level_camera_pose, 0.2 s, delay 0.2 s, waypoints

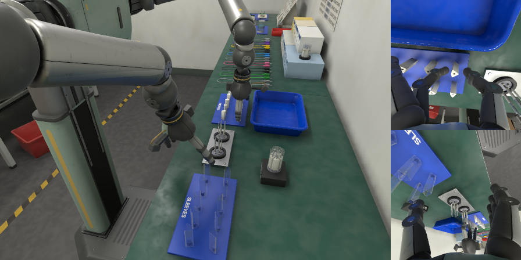R -28 464 562, 24 93 28, -75 0 66, 126, tips 0 -75 145, 23 74 147, 0 74 147, -23 74 147. L 157 522 841, 1 100 5, -25 5 -97, 27, tips 0 24 145, 23 -102 129, 0 -21 146, -23 -103 129. Base. Camera 568, -2 58 81, 100 3 0
R493616390524593528425500566126t500500500i500500500m500500500r500500500 L539631460501600505475505403027t500500500i500500500m500500500r500500500 B500500500

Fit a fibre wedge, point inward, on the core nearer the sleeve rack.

R493616390524593527426500567126 L539630460501600505475505403013t500492499m500508501
